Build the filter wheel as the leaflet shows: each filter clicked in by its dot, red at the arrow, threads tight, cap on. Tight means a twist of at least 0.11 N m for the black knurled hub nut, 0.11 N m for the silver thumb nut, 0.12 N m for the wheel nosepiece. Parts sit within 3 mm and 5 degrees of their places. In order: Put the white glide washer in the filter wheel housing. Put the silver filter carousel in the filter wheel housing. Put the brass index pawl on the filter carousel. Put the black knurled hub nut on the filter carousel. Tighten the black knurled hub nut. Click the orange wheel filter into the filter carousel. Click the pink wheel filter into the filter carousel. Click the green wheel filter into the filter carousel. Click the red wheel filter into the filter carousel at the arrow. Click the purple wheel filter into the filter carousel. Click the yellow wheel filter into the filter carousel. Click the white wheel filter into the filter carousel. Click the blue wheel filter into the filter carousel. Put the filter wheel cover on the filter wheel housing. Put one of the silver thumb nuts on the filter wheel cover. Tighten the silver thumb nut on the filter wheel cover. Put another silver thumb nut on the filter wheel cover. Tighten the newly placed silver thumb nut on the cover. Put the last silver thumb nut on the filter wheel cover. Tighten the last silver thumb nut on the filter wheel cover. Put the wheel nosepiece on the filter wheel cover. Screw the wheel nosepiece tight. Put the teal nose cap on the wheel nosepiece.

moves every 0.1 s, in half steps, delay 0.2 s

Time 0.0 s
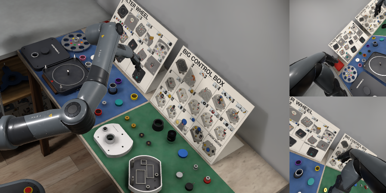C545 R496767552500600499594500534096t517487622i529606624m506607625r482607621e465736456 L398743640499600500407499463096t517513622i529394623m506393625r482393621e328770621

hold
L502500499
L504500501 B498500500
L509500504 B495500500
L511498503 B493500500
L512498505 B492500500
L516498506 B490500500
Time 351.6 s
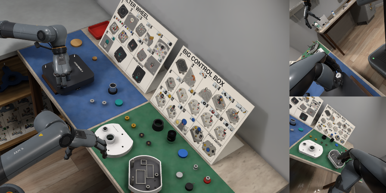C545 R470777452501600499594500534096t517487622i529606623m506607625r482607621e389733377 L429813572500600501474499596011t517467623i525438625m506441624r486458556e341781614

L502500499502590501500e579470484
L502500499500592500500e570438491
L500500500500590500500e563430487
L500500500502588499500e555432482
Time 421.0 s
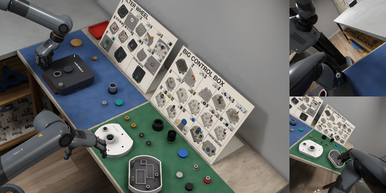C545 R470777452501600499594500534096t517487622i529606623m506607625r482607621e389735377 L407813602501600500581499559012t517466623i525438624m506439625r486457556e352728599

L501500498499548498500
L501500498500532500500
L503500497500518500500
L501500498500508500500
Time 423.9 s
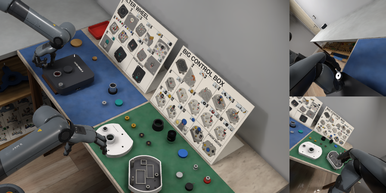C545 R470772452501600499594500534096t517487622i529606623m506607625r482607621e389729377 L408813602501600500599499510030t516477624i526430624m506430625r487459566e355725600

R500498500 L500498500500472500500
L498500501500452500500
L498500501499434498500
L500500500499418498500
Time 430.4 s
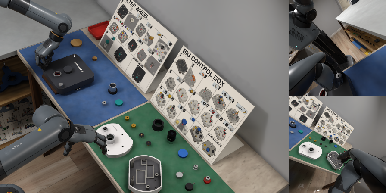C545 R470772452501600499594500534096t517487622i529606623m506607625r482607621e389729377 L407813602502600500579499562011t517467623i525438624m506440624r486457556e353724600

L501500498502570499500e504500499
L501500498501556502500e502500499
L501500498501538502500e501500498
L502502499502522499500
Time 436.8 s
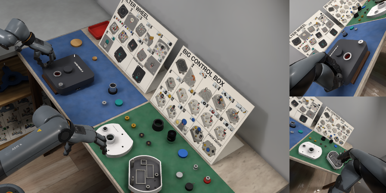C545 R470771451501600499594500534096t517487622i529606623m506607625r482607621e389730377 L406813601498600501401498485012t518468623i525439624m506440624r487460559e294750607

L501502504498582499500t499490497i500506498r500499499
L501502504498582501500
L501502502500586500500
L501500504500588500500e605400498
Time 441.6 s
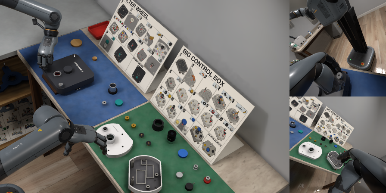C545 R470772452500600499594500534096t517487622i529606623m506607625r482607621e389729377 L407813602501600502505498600029t517476623i526430625m506430625r487460566e337726606

L496500499500406500500
L497500497499408498500
L499500496501412498500
L499500498501414498500
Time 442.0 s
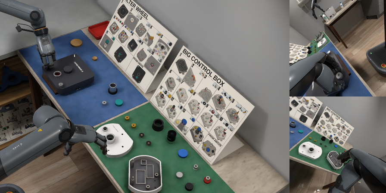C545 R470772452500600499594500534096t517487622i529606623m506607625r482607621e389729377 L406813603498600502439497579029t517476623i526430625m506430625r487460566e314733609

L500500500502416499500e438554486
L501498498502418499500e454562490
L501496498501416498500e467568493
L501498498503412497500e492542500
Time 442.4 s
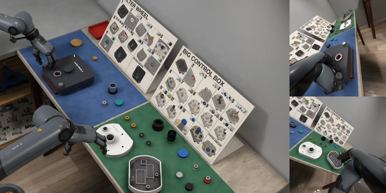C545 R470772452500600499594500534096t517487622i529606623m506607625r482607621e389729377 L406813602497600500403497525029t517476623i526430625m506430625r487460566e297746607

Re500496500 L502500499504414499500e515508508
L502496501504426499500e532458512
L501500502502442499500e538438508
L502500499500460500500e537442504
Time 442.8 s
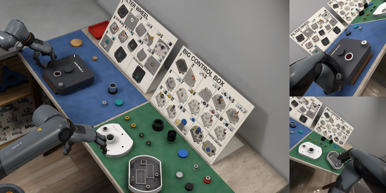C545 R470771452501600499594500534096t517487622i529606623m506607625r482607621e389728377 L406813601498600499407498462029t517476623i526430625m506430625r487460566e295754607

L501502498500478500500e526466503
hold
hold
hold
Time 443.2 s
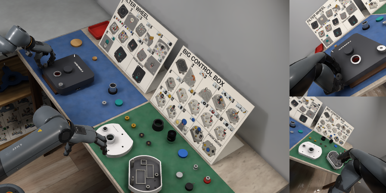C545 R470772451500600499594500534096t517487622i529606623m506607625r482607621e389729377 L406813601498600499424498435029t517476623i526430625m506430625r487460566e302744609

Lt500501500m500501500
L500498500t500495500i499506500m500506500
Lt500490500i499511500m500511500
Lt500497500i500501500m500501500
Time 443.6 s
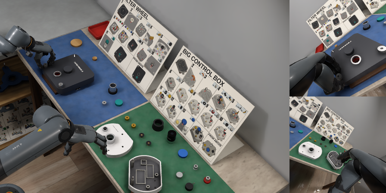C545 R470772452500600499594500534096t517487622i529606623m506607625r482607621e389729377 L406813601499600499424498435028t517476623i526430625m506431625r487460566e302743609

Lt500493499i500503499m500503499r500500498
Lt501490497i500503499m500504498r500500497
Lt501489497i500505499r500500497
Lt501489497i500505499m500505498r500500497
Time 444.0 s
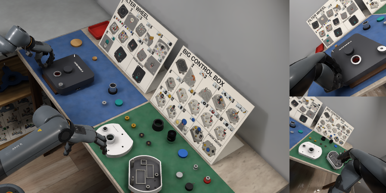C545 R470772452501600499594500534096t517487622i529606623m506607625r482607621e389729377 L406813601499600499424498435015t517469623i525437624m506437624r487460565e302743609

Lt501489497r500500497
L501500502500506500500r500500497
L501500502500518500500r500500497
L501500502500534500500e471530494
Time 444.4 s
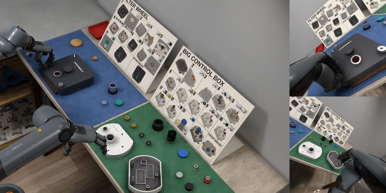C545 R470772451501600499594500534096t517487622i529606623m506607625r482607621e389729377 L406813601498600499424498435012t517468623i525439624m506439624r487460561e302743609

L501500502500550500500r500499498e466536491
L501500502500566500500r500499498e468528490
L501500502500580500500
L501500502500584500500
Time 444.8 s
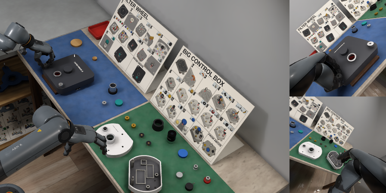C545 R470771451501600499594500534096t517487622i529606623m506607625r482607621e389730377 L406813601498600500408498460012t517468623i525439624m506439624r487459558e296749608

L501502502500584500500r500499499
L501502502500586500500e530476510
L501502502500586500500e547466514
L502502501498588501500e566450515
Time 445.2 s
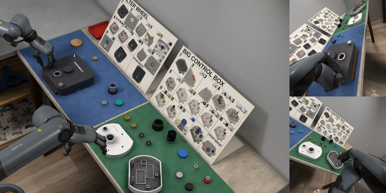C545 R470772451501600499594500534096t517487622i529606623m506607625r482607621e389729377 L406813602498600501402498520012t518467623i525439624m506439624r487458557e295749607

L502502501498588501500e591418508
L501500504498588501500
L501498504500586500500
L504500501500586500500
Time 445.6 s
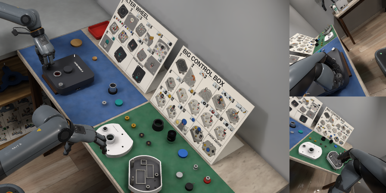C545 R469771452501600499594500534096t517487622i529606623m506607625r482607621e389730377 L406813602499600502435498576012t518467623i525439624m506439623r487458557e309738610

L504500499498586501500t499491498i500507498r500499500
L504500499498588501500
L504500499498588501500
L503500497500588500500
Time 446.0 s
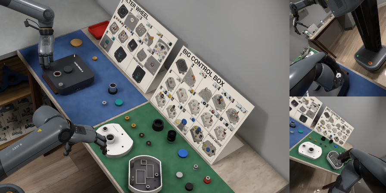C545 R470772452501600499594500534096t517487622i529606623m506607625r482607621e389729377 L406813602501600502493498600012t518467623i525438624m506439624r486457557e333724605

L503500497500588500500
L503500497500588500500e548510487
L503502497501586502500e539508489
L501502498501586502500e530506489
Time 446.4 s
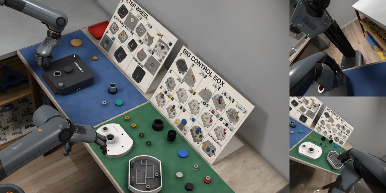C545 R470772452501600499594500534096t517487622i529606623m506607625r482607621e389729377 L407813602502600501555499583012t517467623i525438624m506439624r486457557e348724602

L501502498500588500500e517504493
L499500498500582500500e506504498
L499500498500570500500e504500499
L501502498500554500500e502498499
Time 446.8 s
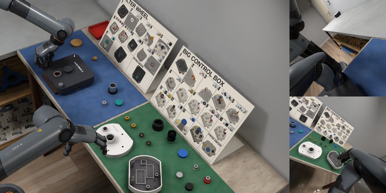C545 R470772451500600499594500534096t517487622i529606623m506607625r482607621e389729377 L407813602502600499594498534012t517467623i525438624m506439624r486457557e354726600

L501502498502540499500
L501502498502522499500t499491497i500505498m500504499
L501502498500510500500t499490496
Li500506498
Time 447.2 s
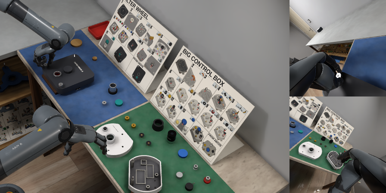C545 R470772452501600499594500534096t517487622i529606623m506607625r482607621e389729377 L407813602502600500600498498012t517467623i525438624m506439624r486457557e354725600

Lt500491497
hold
Lt500495499i500503499m500502499
Lt500499500i500499500m500500501
Lt500501500m500499500
Lt500501500i500498500m500498500
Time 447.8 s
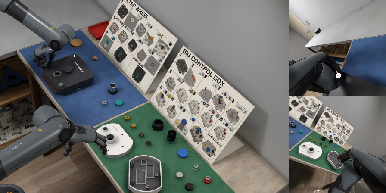C545 R470772452501600499594500534096t517487622i529606623m506607625r482607621e389729377 L408813602502600499600498496013t517467623i525437624m506438625r486457557e354725600

Lt500502500i500498500m500498500
Lt500503500i500498500m500497500
Lt500506500i500495500m500495500r500501504
Lt500506500m500495500r500502506
Lr500502507
Lr500501505
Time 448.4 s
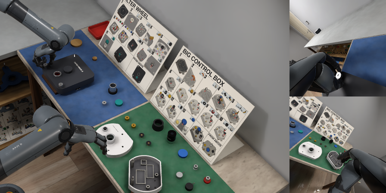C545 R470772452501600499594500534096t517487622i529606623m506607625r482607621e389729377 L408813601502600499600498496023t516472623i525432624m506433624r487458559e354725600

L499500502500492500500r500501504
L499500502500480500500
L498500501500464500500
L501498502500448500500
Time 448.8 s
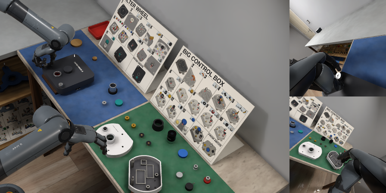C545 R470772451501600499594500534096t517487622i529606623m506607625r482607621e389729377 L408813602502600499600498500028t516475623i526430624m506431625r487460566e354725600

L501498502500430500500
L500498500500416500500
L500498500500410500500
L498498501498408501500
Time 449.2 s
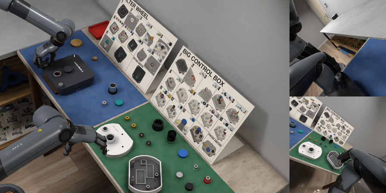C545 R470772451500600499594500534096t517487622i529606623m506607625r482607621e389729377 L408813602502600501590498543028t516475623i526430624m506431625r487460566e354726601

L498500501498406501500
L498500501499408498500
L498498501499408498500
L498498501499408498500
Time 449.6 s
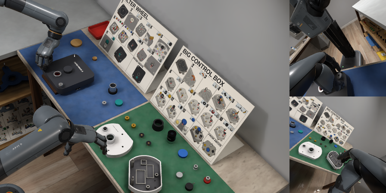C545 R470772452500600499594500534096t517487622i529606623m506607625r482607621e389729377 L407813602501600502540498591028t516475623i526430624m506431625r487460566e347727604

L498500501500406500500
L496500501500406500500
L496500501499406498500
L498502501499406498500
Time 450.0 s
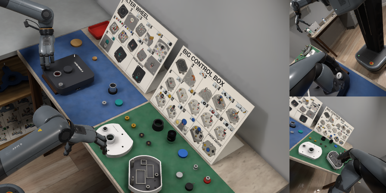C545 R470772452500600499594500534096t517487622i529606623m506607625r482607621e389729377 L407813603499600502472498596028t516475623i526430624m506431625r487460566e330727608

L499502498500410500500e392576501
L501500496502412499500e407572493
L503498495501414498500e426554488
L501498498501418498500e444548487
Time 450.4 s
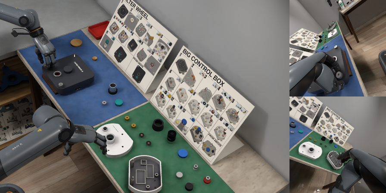C545 R470772452500600499594500534096t517487622i529606623m506607625r482607621e389729377 L406813603497600501417497555028t516475623i526430624m506431625r487460566e307738609

L501498498503420497500e458560491
L501498498504416499500e474560497
L503496497502414499500
L502500499502420499500
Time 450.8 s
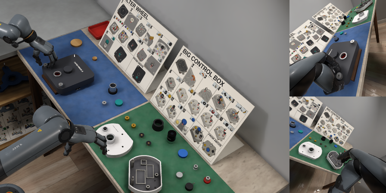C545 R470771451501600499594500534096t517487622i529606623m506607625r482607621e389729377 L406813602498600500400498496028t516475623i526430624m506431625r487460566e294751607

L502498499502430499500e532462512
L500500500502448499500e536444509
L500500500502466499500e530448504
L499500498502484499500e519470501
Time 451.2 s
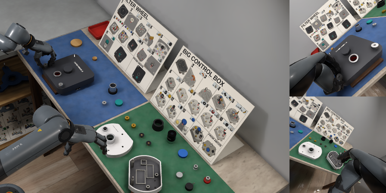C545 R470772452501600499594500534096t517487622i529606623m506607625r482607621e389730377 L407813601498600499417498444028t516475623i526430624m506431625r487460566e298751608

hold
L498500501500498500500
hold
L500500500
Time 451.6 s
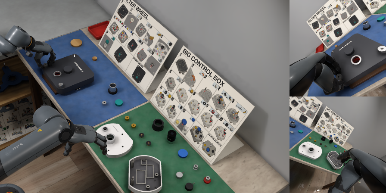C545 R470772452500600499594500534096t517487622i529606623m506607625r482607621e389729377 L407813601499600500424499435028t516475623i526430624m506431625r487460566e302744609

Lt500499500i500501500m500502500
Lt500494500i499506500m500508500
Lt500490500i499511500m500510500
Lt501499500i500500501m500501499
Lt501496499i500500499m500501499r500500499
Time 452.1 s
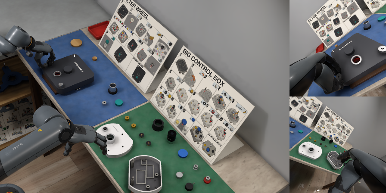C545 R470772452501600499594500534096t517487622i529606623m506607625r482607621e389729377 L406813601498600500425499434021t516472623i525434624m506436625r487460566e302744609

Lt501492497i500501498m500502498r500500497
Lt501489497i500504498m500504498
Li500504500m500504499r500500497
L502500501500502500500r500500497
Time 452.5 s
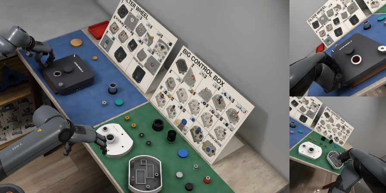C545 R470772452501600499594500534096t517487622i529606623m506607625r482607621e389729377 L406813601498600500425499434014t517469622i525437623m506439623r487460564e302744609

L502500501500512500500t501490498r500500497
L501500502500522500500i500503499m500504499r500500497
L501500502500538500500t501489497i500503499r500500497
L501500502500556500500t501489497i500504499m500504499
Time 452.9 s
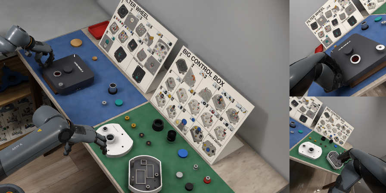C545 R470772451501600499594500534096t517487622i529606623m506607625r482607621e389729377 L406813601498600500421498439013t517468623i525438624m506440623r487460561e301744609

L501500502500570500500r500499498e468532490
L502500501500580500500e482522495
L502502501498584501500r500499499
L501502502498584501500
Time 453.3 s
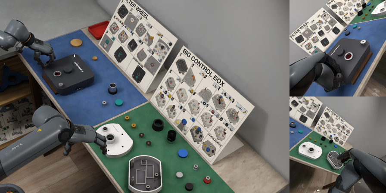C545 R470771451501600499594500534096t517487622i529606623m506607625r482607621e389729377 L406813601498600501402498478012t517468623i525438624m506440624r487459558e294750607

L501502502500586500500r500498499
L501502502500586500500
L501502502498582501500e564446515
L500502500498578501500
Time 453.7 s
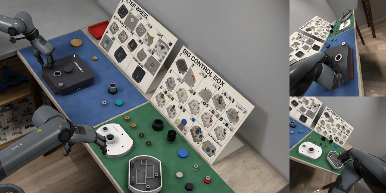C545 R470772451501600499594500534096t517487622i529606623m506607625r482607621e389729377 L406813602498600502409498541012t518467623i525438624m506440624r486458557e297750608

L499500504498576501500e614372485
L499498504500578500500
L503502497500584500500t499493498i499509497m500507497
L504500499498588501500
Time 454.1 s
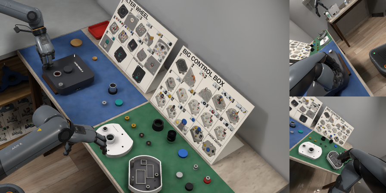C545 R470772451501600499594500534096t517487622i529606623m506607625r482607621e389729377 L406813603500600502446498584011t518465622i525436625m506439624r486457556e315731609

L502500499499588502500i499507498m500505498
L502502499501588502500e577506487
L502502499500588500500
L500502500500586500500
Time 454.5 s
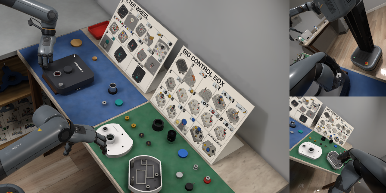C545 R470772452501600499594500534096t517487622i529606623m506607625r482607621e389729377 L407813603501600502508498600011t517466623i525437624m506440624r486457556e337723605

L500502500501586502500
L500500500501586502500
L500500500501586502500e530504489
L500500500502588499500e516508498
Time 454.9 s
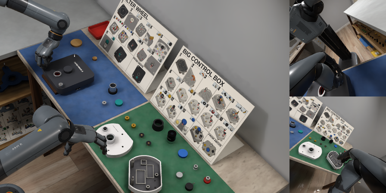C545 R470772452501600499594500534096t517487622i529606623m506607625r482607621e389729377 L407813602502600500567499575011t517467623i525438624m506440624r486457556e350724601

L500500500502580499500e506506500
L500500500502570499500e502502499
L500500500500554500500e501500498
L500500500501538502500e499498498
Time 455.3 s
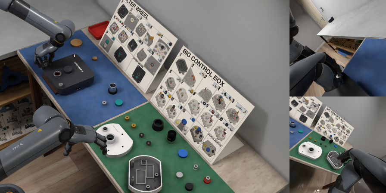C545 R470772451500600499594500534096t517487622i529606623m506607625r482607621e389729377 L407813602502600499598498522011t517467623i525438624m506440624r486457556e354725600

L500500500502522499500
hold
L500500500500502500500
hold
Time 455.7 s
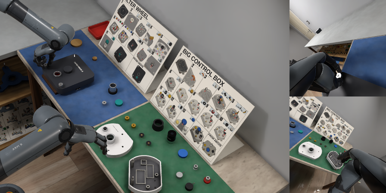C545 R470772451500600499594500534096t517487622i529606623m506607625r482607621e389729377 L407813602502600499600498496011t517467623i525438624m506440624r486457556e354725600

hold
Lt500495499i500503499m500502499
Lt500499500i500501500m500501500
Lt500501500i500499500m500499500
Lt500501500i500498500m500498500
Lt500502500i500498500m500498500
Lt500503500i500497500m500497500
Lt500506500i500495500m500493500r500501503
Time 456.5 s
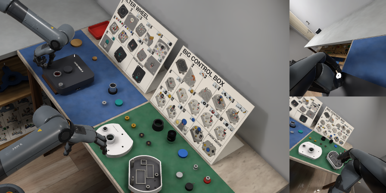C545 R470772452500600499594500534096t517487622i529606623m506607625r482607621e389729377 L407813602501600499600499496015t516469623i525436624m506438624r486457556e354725600

Lm500493500r500501505
Lr500501505
Lt500502500r500501505
L500500500500494500500r500501505
